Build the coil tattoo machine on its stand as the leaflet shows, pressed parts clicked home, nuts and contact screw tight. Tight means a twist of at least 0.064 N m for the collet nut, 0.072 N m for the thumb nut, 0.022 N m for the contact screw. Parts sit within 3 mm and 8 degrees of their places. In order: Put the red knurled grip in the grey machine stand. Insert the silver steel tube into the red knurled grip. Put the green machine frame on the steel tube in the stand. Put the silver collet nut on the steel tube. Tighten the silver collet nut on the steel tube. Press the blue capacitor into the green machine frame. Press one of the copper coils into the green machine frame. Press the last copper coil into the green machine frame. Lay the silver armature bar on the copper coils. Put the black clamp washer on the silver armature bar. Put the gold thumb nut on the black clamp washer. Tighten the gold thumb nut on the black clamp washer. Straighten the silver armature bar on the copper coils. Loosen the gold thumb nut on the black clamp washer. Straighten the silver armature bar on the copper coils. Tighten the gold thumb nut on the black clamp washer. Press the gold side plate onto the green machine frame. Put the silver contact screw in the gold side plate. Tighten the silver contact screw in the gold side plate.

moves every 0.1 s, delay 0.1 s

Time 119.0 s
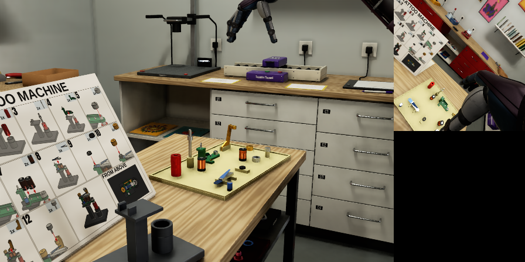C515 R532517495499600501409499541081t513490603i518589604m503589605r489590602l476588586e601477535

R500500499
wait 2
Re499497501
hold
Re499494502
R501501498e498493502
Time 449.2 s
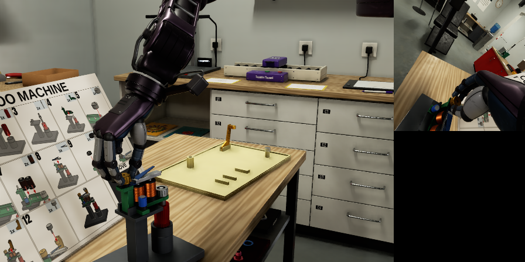C515 R474560397500600500413500450011t510526604i520549605m506551605r491533552l482533547e505490470

R500499499t507518494i498492497m499491496r500500498l500500498
Rt507513496i498496498m499493497r500500498
Rt507510498i498498499m499495498r500500498l500500498
Rt505506499i499498500m500497499
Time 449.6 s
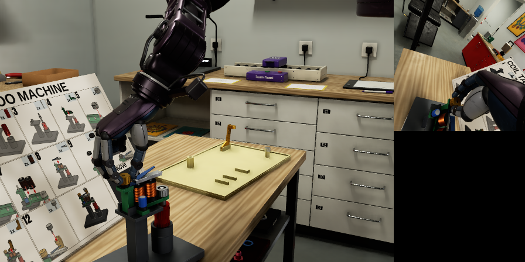C515 R474560397499600500409499459012t510526604i520549605m505551605r492533550l482533545e505491470

R501499499500503500500t501502500i500499500m500499500r500500501l500500501
R501499500500501500500t499500500i501500500m500501500l500500501
R501497500500481500500t499498499i501502499m500503499e497488509
R501495501500461500500t500496499i500506499m500505499e494475514
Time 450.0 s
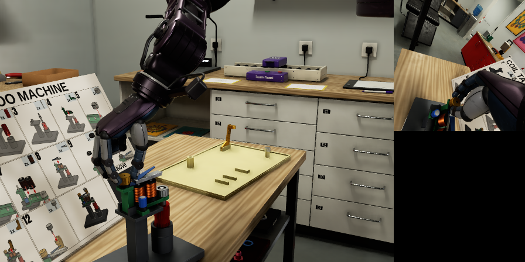C515 R474560396499600500409499458015t509524605i521550606m505552606r492533550l482533545e505489471

R502497501500457500500t502490500i500513500m500510500r500500502l500500501
R502500500500463500500t503493500i499511500r500501503l500500503
R502503499500468499500
R500502498500475500500t502507500i499495500m500495500r500501503l501500504
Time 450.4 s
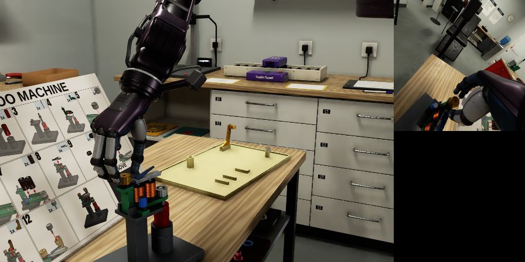C515 R475559397499600500445500417033t511516604i520561605m505562605r492534553l482533547e503479471

R499500498499487501500i500489500m500489500
Rt501504500i500499500m500499500
Rt501511498i499497499m500496498r500500499l500500499
Rt500503500i500497500m500497500r500500501l500499500
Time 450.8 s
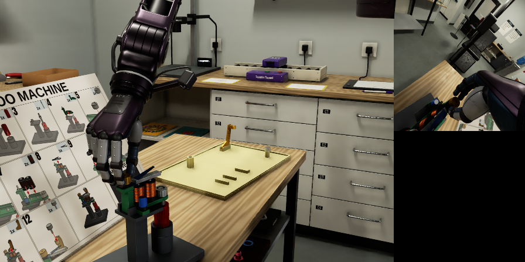C515 R474560397499600499460499409021t513522604i520556605m505556605r492534555l483533550e502475468

Ri500496500m500496500
Rt499495501i500497501m500497501l500500501
Rt500505499i500499499m500499499
Rt501514496i499495498m500495498r500500497l500500498
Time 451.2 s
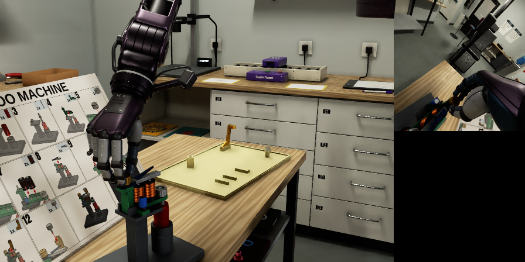C515 R474560397499600499459499409017t513523604i520553606m505552605r492534556l482532550e502475468

Rt502523492i499491497m500492496
Ri498490497m499492496l501500498
Rt502521492i498489496m499490496r500500498l501500498
R502500498501505499500i498488496r500500498e502509507
